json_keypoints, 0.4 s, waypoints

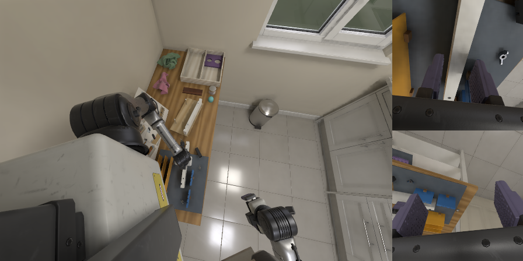R 357 -130 1190, 0 0 -100, 0 -100 0, 94. L 148 181 952, 0 -1 -100, 91 -42 0, 38. Base. Head 70 69. Camera 179 52 1807, 12 34 -93, 94 -34 0
{"right": {"points": [356.9, -130.0, 1310.3, 356.9, -73.0, 1190.3, 356.9, -187.0, 1190.3]}, "left": {"points": [148.4, 181.6, 1072.5, 174.7, 168.5, 952.5, 121.9, 193.3, 952.4]}, "base": [0.0, 0.0, 0.000], "head": [1.223, 1.201]}

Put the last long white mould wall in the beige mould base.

{"right": {"points": [356.9, -130.1, 1310.3, 356.9, -73.1, 1190.3, 356.9, -187.1, 1190.3]}, "left": {"points": [147.2, 180.3, 1026.8, 172.2, 167.7, 906.6, 119.9, 192.3, 907.0]}, "base": [0.0, -0.1, 0.000]}
